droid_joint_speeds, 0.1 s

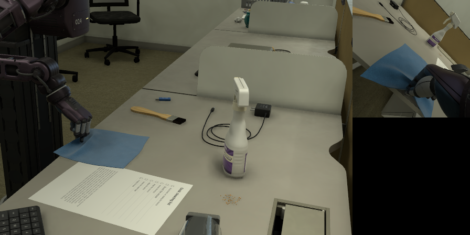R joints -46 53 35 121 57 -56 7, 312 -403 15, -6 0 -100, 100 2 -6, 0, tips 12 36 105, 15 43 106, 5 37 58, -8 34 52, -18 34 47. Torso joints 591. Camera 867 -1409 541, -25 89 -38, 96 29 4

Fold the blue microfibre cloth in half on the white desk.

[0.35, 0.66, -0.47, -0.25, 0.30, -0.47, 0.36, 1.00, 0.000, 0.000, 0.000, 0.000, 0.000, 0.000, 0.000, 0.000, 0.000, 0.001, 0.000, -0.016, 0.000, 0.000, 0.000, 0.000]
